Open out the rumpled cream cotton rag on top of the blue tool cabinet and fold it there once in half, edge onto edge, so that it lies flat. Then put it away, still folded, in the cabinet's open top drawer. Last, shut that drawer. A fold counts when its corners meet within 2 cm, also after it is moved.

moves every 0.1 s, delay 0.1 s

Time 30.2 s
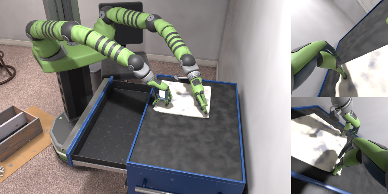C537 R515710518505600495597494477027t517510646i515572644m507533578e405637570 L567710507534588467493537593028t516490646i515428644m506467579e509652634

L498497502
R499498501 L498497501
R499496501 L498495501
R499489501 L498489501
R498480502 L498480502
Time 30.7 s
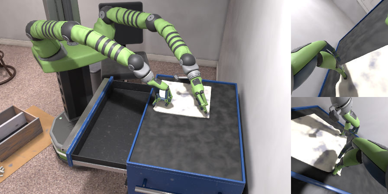C537 R516708518505600495597494477027t517510646i515572644m507533578e406637570 L568708507534588467493537593028t517490646i515428644m507467579e509651635

R498472506500502500500 L499472506m500500502
R498470512501505500500 L501470511501501499500
R499477513502511499500 L501478512503502499500
R499487511502516499500 L501487510505503498500
R499496508502520498500 L500495507506503498500
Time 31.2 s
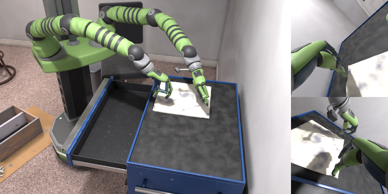C537 R516699522505600496594494466027t517510646i515572644m507533578e405627574 L568699510535589469496535594028t517490646i515428644m506467579e510645638

R499498507502521498500 L501498507505503498500
R498499508503521498500 L501499508505503498500
R498499509503520498500 L501499509505503498500
R498500511503520498500 L501500509506503498500
R499501512502520498500 L501501510506503498500
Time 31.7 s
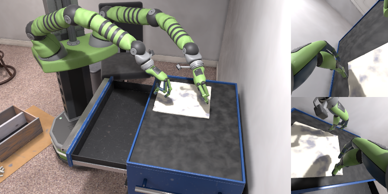C537 R516699525507600499579494439027t517510646i515572644m507533578e409620585 L570699514536590475501527596028t517490646i515428644m506467579e511645638

R499501512502521498500 L501501511506503498500
R499501512502521498500 L501500512505503497500
R499501512503521498500 L501500512505503497500
R499501512503520498500 L501501512505503498500
R499501512503520499500 L501502511506503498500
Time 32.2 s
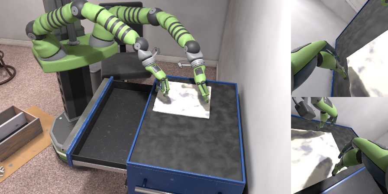C537 R516700531511599501553495415027t517510646i515572644m507533578e416619598 L571700519538590481507518598028t517490646i515428644m506467579e512644640

R499501512502520499500 L502502511506503498500
R499500513502521498500 L502502511506503498500
R498501513502521498500 L501501511505503498500
R499501513502521498500 L501501511505504498500
R499502512503520498500 L501501511505503498500
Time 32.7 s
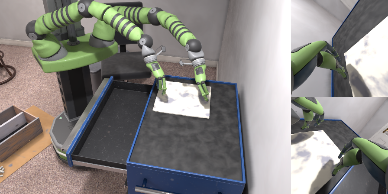C537 R516701536513599501527497404027t517510646i515572644m507533578e421622609 L573701524540591486512510599028t517490646i515428644m506467579e512644641

R499501513503520498500 L502502512506503498500
R498502512503520498500 L502501512506503498500
R499501513503520499500 L502501511506503498500
R498502512503519499500 L501500511505503498500
R499500511502517499500 L501501509504503498500
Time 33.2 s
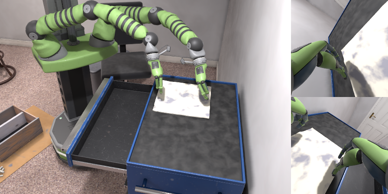C537 R517702541516599501496501400027t517510646i515572644m507533578e425628614 L574703529542590492517501599028t517490646i515428644m506467579e513644641

R498501509502514499500 L501500508504502498500
R499500507501511499500 L500500506503502499500
R498500504501508499500 L499500505502501499500
R498499503
R498499502
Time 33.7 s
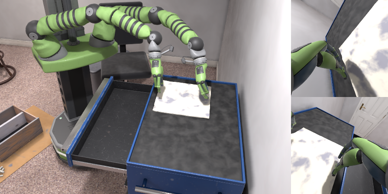C537 R517703544518598500480504402027t517510646i515572644m507533578e427632616 L575703531543590494519497598028t517490646i515428644m506467579e513643642

hold
hold
R498506500500501500500 L498505500500501499500e501508498
R499514500 L497513499500501498500e502511499
R499522500 L497521499500501497500
R499525500 L497524499
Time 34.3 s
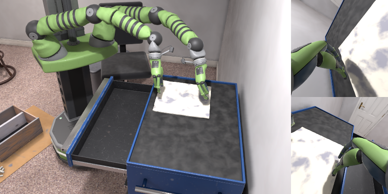C537 R517706544518598500479504402027t517510646i515572644m507533578e428634615 L575706531545589494520497598028t517490646i515428644m506467579e514645642

R498521500 L498521500499500498500
R498516500 L498516500
R498509500 L499508501
hold
Rt498500500
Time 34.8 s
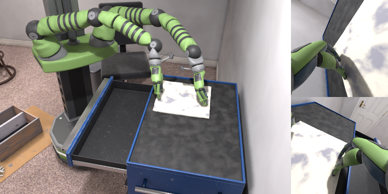C537 R517713543518598500479504402028t517510646i515572644m507533578e429637615 L575713531547588493520497598028t516491646i515428644m506467580e515647643

L499502501
Rt497501500 Lt498499500
Rt497502500i500498501m500501503 Lt499497500i501503500
Rt498505500i500496500 L499502500501500500500t499495500i500505500
R498502500501500500500i500495500 Li500505500
Rt498505500i500495500 L499502500501499500500t500495500i500505500
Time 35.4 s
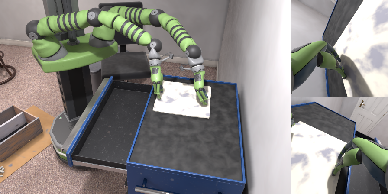C537 R517713544518598500479504402024t517512646i515568644m506534579e429637615 L575713531547588494520496598024t515488646i515433644m506466580e514648642

R498502500502500500500t498505500i500495500 L498502500501499500500t499495500i500505500
R498501500t498505500i500495500 Lt499495500i500505500
R498502500502500500500t498505500i500495500 L498502500501500500500t499495500i500505500
Rt498505500i500496500 L499502501501500500500t499495500i500505500
Rt498505500i500496500 L499502501502499500500t500495500i500505500
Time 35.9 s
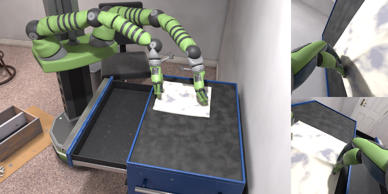C537 R517713544519598503480507402016t517516647i515560643m506534579e428637614 L575713530547588496519494598017t515485646i515440644m506466580e513648641

R497501499501500500500t498505500i500496500 Lt499495500i500505500
Rt498505500i500496500 L498502500t499495500i500505500
R497502499502500500500t498505500i500496500 L498503500501499500500t499495500i500505500
R498502500t498505500i499496500 Li500506500
R498502499502499500500t498505500i499496501 L498502500502499500500t499495500i500506500
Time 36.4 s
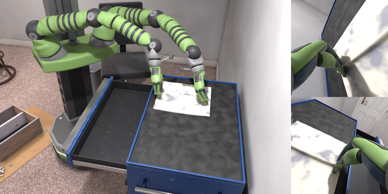C537 R517713544519598505480509402011t517519647i515554643m506534579e428637613 L576713530548588498517493598012t515483647i515447644m506466580e512648639

Rt498505500i500496501 Li500506500
Rt498505500i500495500 L498502500502500500500t500495500i500506500
R498502500501500500500t498505500i500495500 Lt500499500i500506500
Rt498505500i500495500 Li500506500
R498502500i500495500 Lt499498500i500501499
